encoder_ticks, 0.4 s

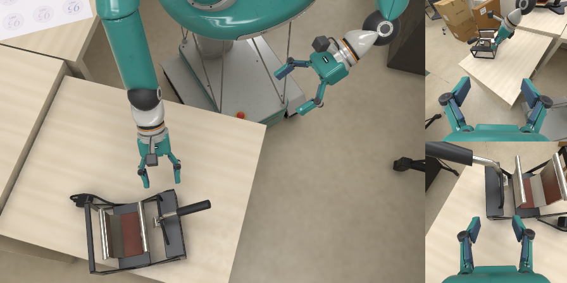R joints 43 28 117 -13 -13 164, 474 -519 124, 58 -22 -78, -35 -94 0, 64. L joints -24 47 95 64 42 50, 484 -190 279, -4 -87 -50, -98 14 -17, 96. Torso joints 532. Camera 759 -539 1079, -30 18 -94, 50 87 0
2540,2362,3374,1900,1898,3919,64,1770,2588,3124,2780,2521,2616,96,532

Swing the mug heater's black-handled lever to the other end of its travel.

2543,2300,3422,1872,1915,3946,95,1769,2588,3124,2780,2520,2616,96,532
